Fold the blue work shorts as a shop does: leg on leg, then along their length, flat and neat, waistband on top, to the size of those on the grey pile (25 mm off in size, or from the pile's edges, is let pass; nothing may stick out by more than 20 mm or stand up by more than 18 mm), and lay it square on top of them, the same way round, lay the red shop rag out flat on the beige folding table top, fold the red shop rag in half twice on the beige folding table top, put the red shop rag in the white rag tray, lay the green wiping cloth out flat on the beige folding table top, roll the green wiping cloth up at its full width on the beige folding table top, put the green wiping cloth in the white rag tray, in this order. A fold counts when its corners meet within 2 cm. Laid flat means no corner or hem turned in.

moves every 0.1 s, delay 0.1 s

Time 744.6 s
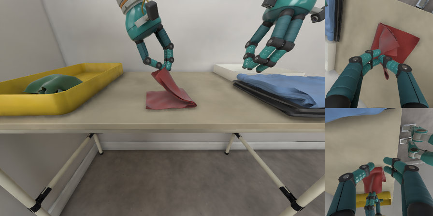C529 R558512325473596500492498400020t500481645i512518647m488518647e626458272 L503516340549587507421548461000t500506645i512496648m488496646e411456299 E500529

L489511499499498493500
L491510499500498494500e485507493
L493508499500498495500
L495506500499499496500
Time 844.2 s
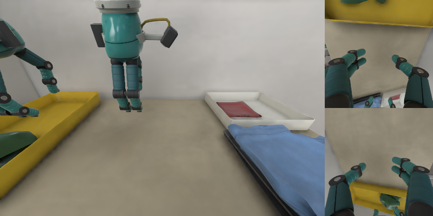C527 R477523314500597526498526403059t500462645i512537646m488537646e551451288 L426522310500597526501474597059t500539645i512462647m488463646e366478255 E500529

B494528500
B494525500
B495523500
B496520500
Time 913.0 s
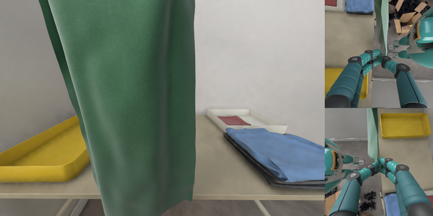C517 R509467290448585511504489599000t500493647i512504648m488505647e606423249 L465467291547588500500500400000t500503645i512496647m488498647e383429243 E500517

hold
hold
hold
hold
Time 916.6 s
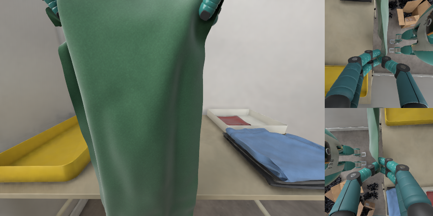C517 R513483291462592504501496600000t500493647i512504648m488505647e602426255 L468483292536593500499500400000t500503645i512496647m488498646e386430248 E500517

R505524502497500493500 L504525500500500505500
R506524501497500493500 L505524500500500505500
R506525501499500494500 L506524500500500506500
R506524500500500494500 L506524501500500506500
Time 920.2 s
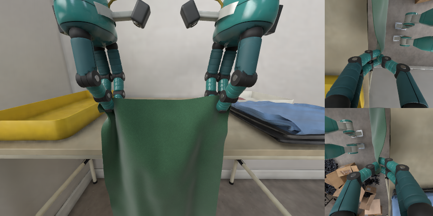C517 R527509297491600500502500600000t500493646i512504648m488505647e607451290 L481509298509600500499500400000t500503645i512496647m488498646e401452294 E500517

hold
hold
hold
hold
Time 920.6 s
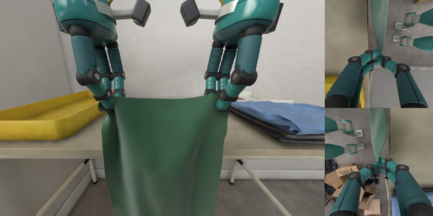C516 R527508297491600500502500600000t500493646i512504648m488505647e607453291 L481508298509600500499500400000t500503645i512496647m488498646e401454294 E500517

hold
hold
hold
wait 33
R500502503 L500502503500500501500
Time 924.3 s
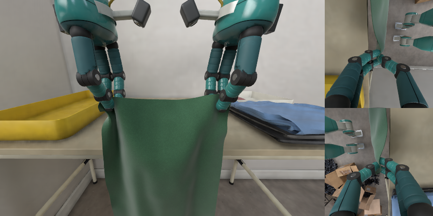C516 R527508297491600500502500600000t500493646i512504648m488505647e607453291 L481508298509600500499500400000t500503645i512496647m488498646e401454294 E500517

R500505506499500499500 L500504507499500501500
R500507510498500498500 L500506511498500501500
R500508513498500498500 L500508513498500501500
R500509514497500499500 L500510515498500502500
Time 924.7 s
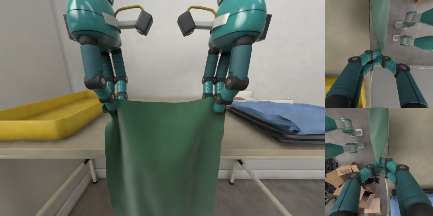C516 R527511301493600498502502600000t500493646i512504648m488505647e606455292 L481510302508600498499498400000t500503645i512496647m488498646e402455295 E500517

R499510515497500499500 L500510515498501502500
R500511517497500498500 L500510515497501502500
R500510517498499498500 L499510516497500502500
R500509517498499498500 L499510516498500502500
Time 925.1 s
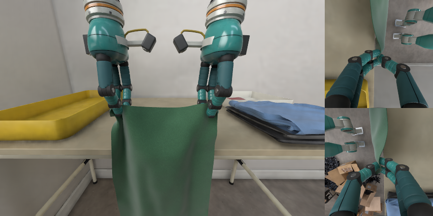C516 R527515308496600493502507600000t500494646i512504648m488505647e603458294 L481515308505600493498493400000t500503645i512496647m488498646e405458297 E500517

R500508516497500499500 L500510516498500501500
R501509516497500499500 L501510515498500501500
R502510516498500499500 L500510515498500501500
R501510516498500500500 L500509516498500501500
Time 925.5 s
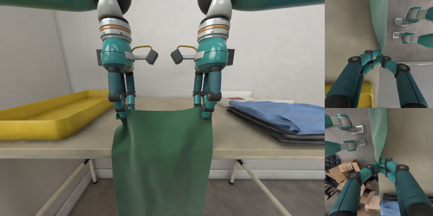C516 R528519315498599489501511599000t500494646i512504648m488505647e600461296 L481519315503599490498490401000t500503645i512496647m488498646e408461299 E500517

R501510517498500500500 L500509516498500500500
R501510517498500499500 L499509516498500500500
R501509516498500499500 L499509517498500501500
R501508516498500500500 L500508517498500501500
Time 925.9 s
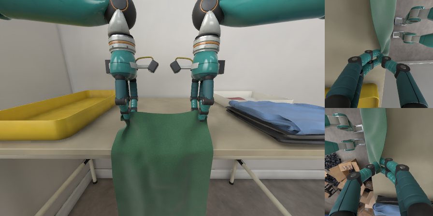C516 R528524322498599485501515599000t500494646i512504648m488505647e597464297 L481523322502599486498486401000t500503645i512496647m488498646e411464300 E500517

R500507517498500500500 L501507517498500500500
R500506517 L501506518
R500505517 L500504518
R500504517 L500504518501500501500
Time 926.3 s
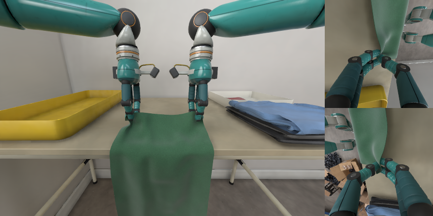C516 R528527329498598483501518598000t500494646i512504648m488505647e593466299 L481526330502599483498483401000t500503645i512496647m488498646e415466302 E500517

R500504518501500500500 L500504518
R500504518502500500500 L500504517501500500500
R501504518e492498504 L500503517
R500504519 L501503518502500500500e510499504
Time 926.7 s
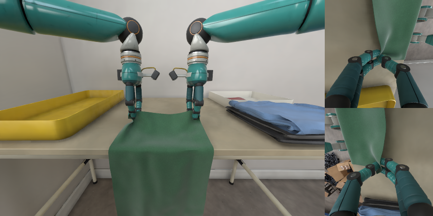C516 R528529337498599484501516599000t500494646i512504648m488505647e589467301 L481528338501599484498484401000t500503645i512496647m488498646e419467303 E500517

R500503519501500500500 L501503519
R500501518502500500500 L501501519
R500502516 L500503516501500500500
R500501513 L500501513
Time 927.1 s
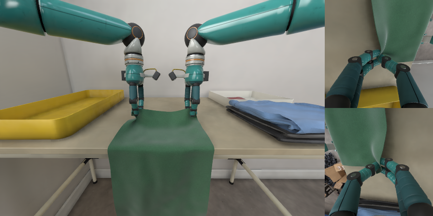C517 R525531344499599485499515599000t500494646i512504648m488505647e582469302 L478531343502599485500485401000t500503645i512496647m488498646e422469301 E500517

R500500509501500500500 L500501509
R500500505 L500500505
hold
hold
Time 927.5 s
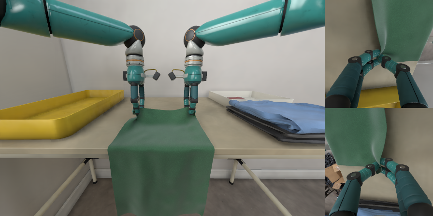C517 R525531347499599486499514599000t500494646i512504648m488505647e579469303 L478531347502599486500486401000t500503645i512496647m488498646e425470301 E500517

hold
E500501
E500510
E500525
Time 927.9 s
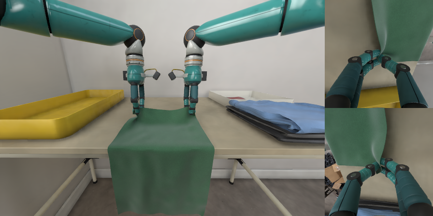C517 R525531347499599486499514599000t500494646i512504648m488505647e579469303 L478531347502599486500486401000t500503645i512496647m488498646e425470301 E500517

E500537
E500533
hold
hold
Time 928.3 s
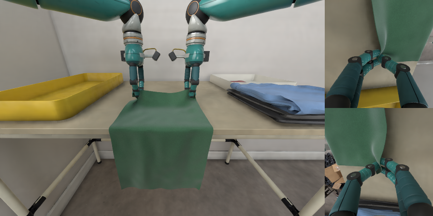C524 R525530344499599486500514599000t500494646i512504648m488505647e579468299 L478530344502599486499486401000t500503645i512496647m488498646e424469300 E500525

hold
hold
hold
hold
hold
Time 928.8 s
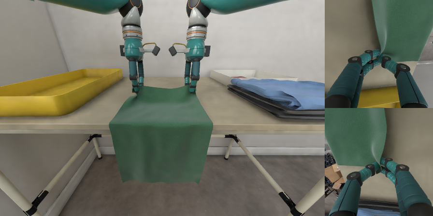C526 R525530344499599486500514599000t500494646i512504648m488505647e579467299 L478529344502599486499486401000t500503645i512496647m488498646e424468300 E500526

hold
hold
hold
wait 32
B506500500
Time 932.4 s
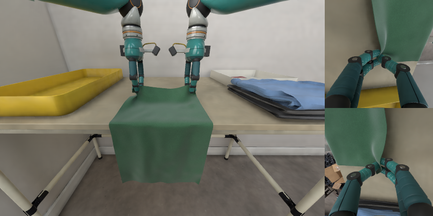C526 R525530344499599486500514599000t500494646i512504648m488505647e579467299 L478529344502599486499486401000t500503645i512496647m488498646e424468300 E500526

B518500500
B532500500
B545500499
B554500499
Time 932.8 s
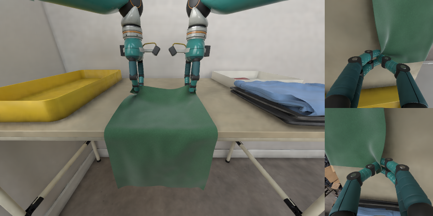C525 R525527345499599486501514599000t500494646i512504648m488505647e578465298 L477527346502599487499487401000t500503645i512496647m488498646e423466299 E500526

B558500500
B558500500
B554500499
L500500499 B548500499
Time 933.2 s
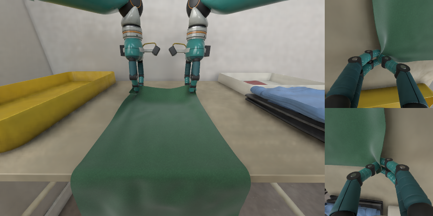C526 R526527351498599486502514599000t500494646i512504648m488505647e579464303 L478526352501599486498486401000t500503645i512496647m488498646e424465305 E500526

B537500500
B524500500
B510500500
hold
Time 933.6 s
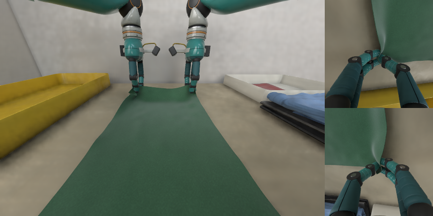C526 R526527350499599485501515599000t500494646i512504648m488505647e579465304 L478527350502599486499486401000t500503645i512496647m488498646e425465305 E500526

hold
hold
R500501501
hold
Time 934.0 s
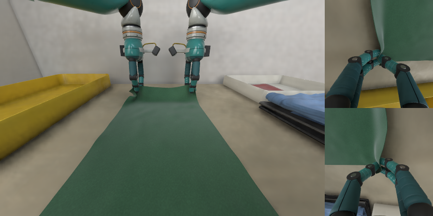C525 R526527350499599486500514599000t500494646i512504648m488505647e579465305 L478527350502599486499486401000t500503645i512496647m488498646e425465306 E500526

hold
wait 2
E500502
E500514
E500530
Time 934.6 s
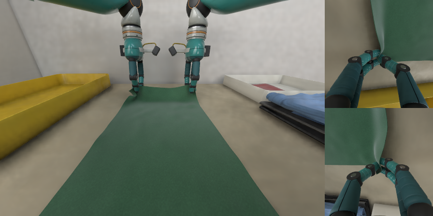C525 R526527350499599486501514599000t500494646i512504648m488505647e579465305 L478527350502599486499486401000t500503645i512496647m488498646e425465306 E500526

E500537
E500528
hold
hold
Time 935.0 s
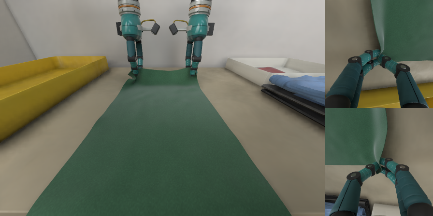C533 R524522346499599486500514599000t500494646i512504648m488505647e578459302 L476521346502599486499486401000t500503645i512496647m488498646e423460301 E500533

hold
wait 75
R500501501 L500500501
R500502503499500500500 L500501503499500500500
R500502505 L500502505498500500500
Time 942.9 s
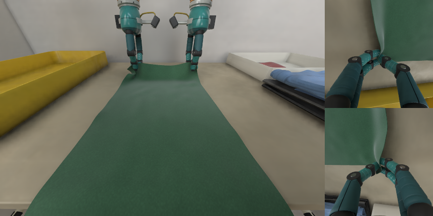C534 R528521349499599486501514599000t500494646i512504648m488505647e581458304 L480520349502599486499486401000t500503645i512496647m488498646e426459305 E500534

R500502506498500500500 L500503507498500500500
R499503507498500500500 L500504507498500500500
R499503508498500500500 L500504507498500500500
R500503508498500500500 L500504508498499500500
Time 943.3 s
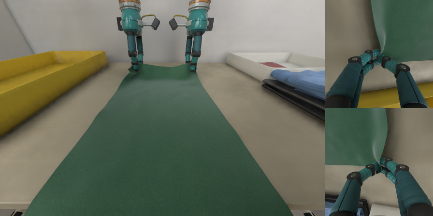C534 R528522352498599483501517599000t500494646i512504648m488505647e577459305 L480522352502599483498483401000t500503645i512496647m488498646e430460306 E500534

R500503507498499500500 L501504509498499500500
R500504507 L500504509498500500500
R500504508499500500500 L500504508
R500504509 L500503508499500500500
